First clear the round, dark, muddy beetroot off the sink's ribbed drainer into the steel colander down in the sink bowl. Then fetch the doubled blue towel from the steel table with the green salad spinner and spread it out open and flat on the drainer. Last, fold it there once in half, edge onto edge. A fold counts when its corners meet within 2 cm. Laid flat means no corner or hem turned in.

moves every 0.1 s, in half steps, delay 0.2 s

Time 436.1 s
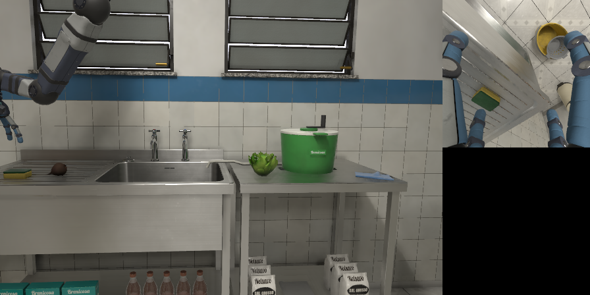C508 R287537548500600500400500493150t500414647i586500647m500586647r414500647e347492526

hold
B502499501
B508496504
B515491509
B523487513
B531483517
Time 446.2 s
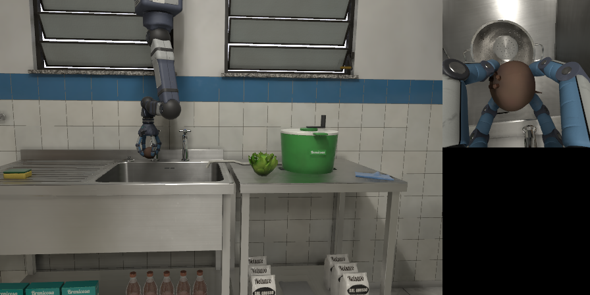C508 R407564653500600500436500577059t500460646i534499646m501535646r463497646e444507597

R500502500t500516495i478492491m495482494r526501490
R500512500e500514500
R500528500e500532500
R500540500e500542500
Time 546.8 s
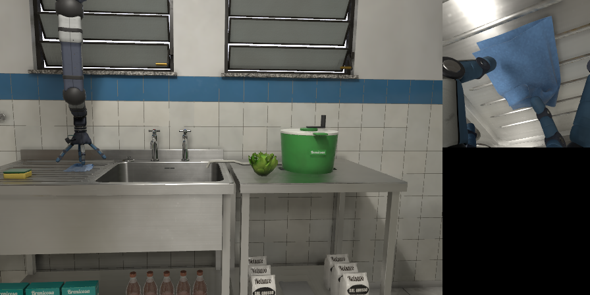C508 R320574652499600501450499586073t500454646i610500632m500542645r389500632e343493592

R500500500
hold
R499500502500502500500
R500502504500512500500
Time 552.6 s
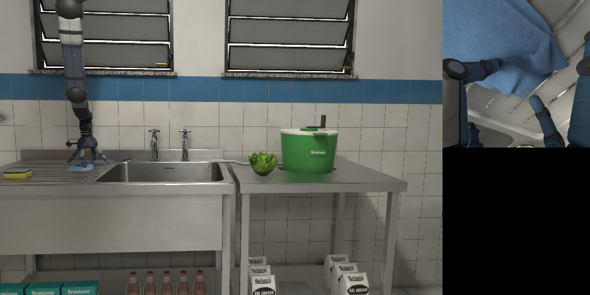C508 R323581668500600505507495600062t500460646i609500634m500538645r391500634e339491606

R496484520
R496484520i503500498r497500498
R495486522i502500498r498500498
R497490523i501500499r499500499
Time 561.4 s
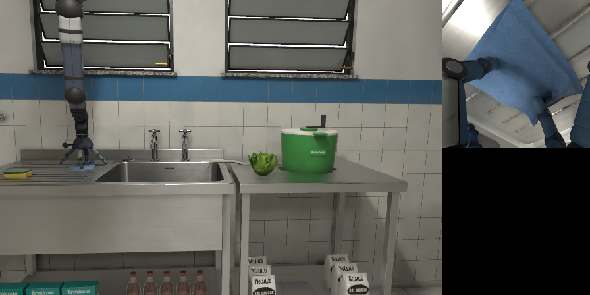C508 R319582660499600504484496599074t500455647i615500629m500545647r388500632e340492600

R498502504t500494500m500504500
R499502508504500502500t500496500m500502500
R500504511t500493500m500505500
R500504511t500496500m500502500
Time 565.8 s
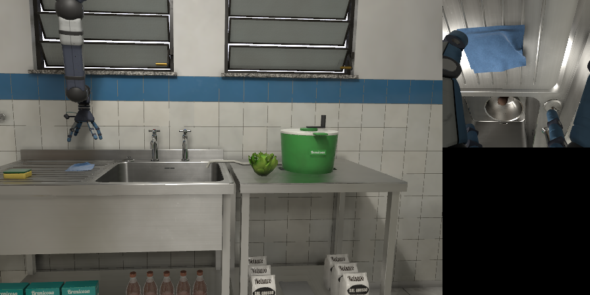C508 R317548674500600500568501574150t500414647i614500629m500586647r388500632e337489610

R500490506500512500500
hold
hold
hold
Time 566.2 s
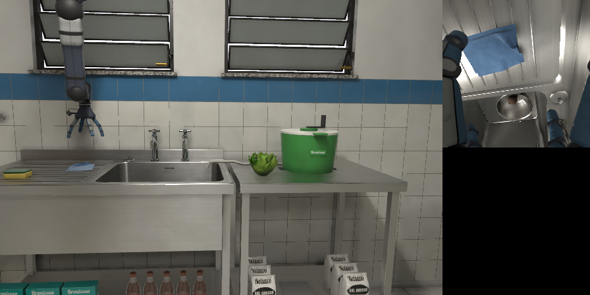C508 R317544676499600500578501563150t500414647i614500629m500586647r388500632e337489612

hold
hold
hold
hold
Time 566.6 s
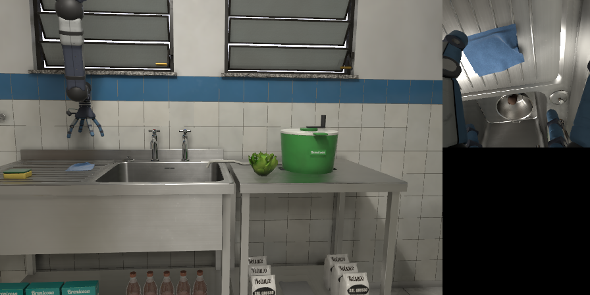C508 R317544676499600500578501563150t500414647i614500629m500586647r388500632e337489612

hold
hold
hold
hold
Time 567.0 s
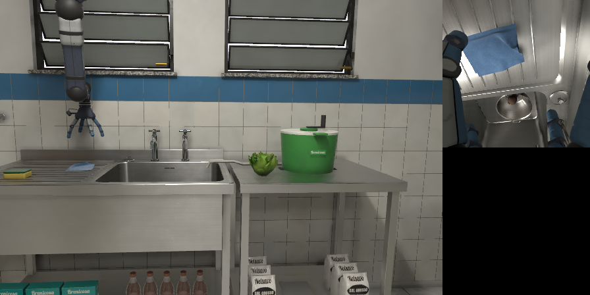C508 R317544676499600500578501563150t500414647i614500629m500586647r388500632e337489612

done
